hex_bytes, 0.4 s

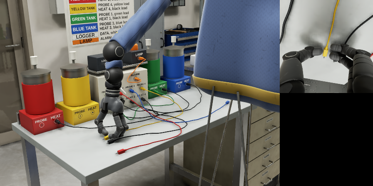R -148 567 1272, -12 98 -13, 81 2 -58, 19, tips 0 -21 159, 15 20 160, -15 20 160. Base. Camera 575, -1 28 96, 100 3 0

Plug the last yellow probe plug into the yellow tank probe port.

7FD802824800800800E0480080080080080080080080F803800800800
